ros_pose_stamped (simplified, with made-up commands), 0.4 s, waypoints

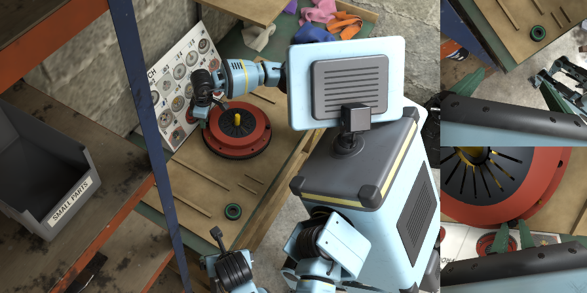R 642 -14 72, 0 0 -100, -35 94 0, 21. L 289 398 154, 33 -35 -88, -72 -70 0, 110. Base. Camera 89 724 1237, 31 -48 -82, -84 -55 0
right_pose: {position: {x: 0.6422, y: -0.0143, z: 0.0718}, orientation: {x: -0.179, y: 0.984, z: -0.002, w: 0.001}}
right_gripper: {position: 0.0206}
left_pose: {position: {x: 0.2886, y: 0.3982, z: 0.1542}, orientation: {x: 0.892, y: -0.378, z: 0.227, w: 0.098}}
left_gripper: {position: 0.1100}
base: {forward: 0.0000, left: 0.0000, turn_left: 0.000}

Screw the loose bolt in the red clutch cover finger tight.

right_pose: {position: {x: 0.6396, y: -0.0118, z: 0.0714}, orientation: {x: -0.449, y: 0.893, z: -0.001, w: 0.001}}
left_pose: {position: {x: 0.2885, y: 0.3983, z: 0.1542}, orientation: {x: 0.892, y: -0.378, z: 0.227, w: 0.098}}
base: {forward: 0.0000, left: 0.0001, turn_left: 0.000}
